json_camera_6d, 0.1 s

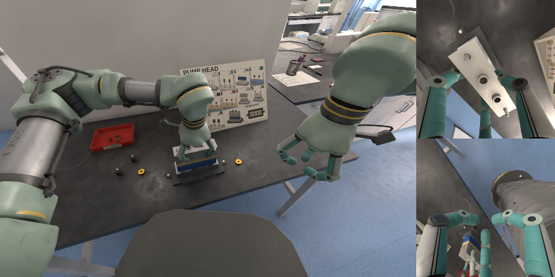R 223 64 363, 0 70 71, -69 52 -51, 24, tips 0 -20 132, 18 10 133, -17 10 132. L -44 43 517, -4 59 81, -27 -79 56, 54, tips 0 25 152, 33 -22 147, -34 -21 147. Base. Head 3 45. Camera 1334, 0 -70 -71
{"right": {"position": [0.223, 0.064, 0.363], "rotation": [0.726, 0.487, -0.485, -0.687, 0.516, -0.511], "gripper": 0.024, "thumb": [0.000, -0.020, 0.132], "index": [0.018, 0.010, 0.133], "middle": [-0.017, 0.010, 0.132]}, "left": {"position": [-0.044, 0.043, 0.517], "rotation": [-0.961, 0.196, -0.195, -0.273, -0.786, 0.555], "gripper": 0.054, "thumb": [0.000, 0.025, 0.152], "index": [0.033, -0.022, 0.147], "middle": [-0.034, -0.021, 0.147]}, "base": [0.000, 0.000, 0.000], "head": [0.053, 0.785]}

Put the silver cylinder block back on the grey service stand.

{"right": {"position": [0.222, 0.064, 0.363], "rotation": [0.726, 0.487, -0.485, -0.687, 0.515, -0.512], "gripper": 0.024, "thumb": [0.000, -0.020, 0.132], "index": [0.018, 0.010, 0.133], "middle": [-0.017, 0.010, 0.132]}, "left": {"position": [-0.044, 0.042, 0.516], "rotation": [-0.961, 0.195, -0.195, -0.272, -0.788, 0.552], "gripper": 0.055, "thumb": [0.000, 0.027, 0.152], "index": [0.034, -0.022, 0.147], "middle": [-0.034, -0.022, 0.147]}, "base": [0.000, 0.000, 0.000], "head": [0.053, 0.786]}
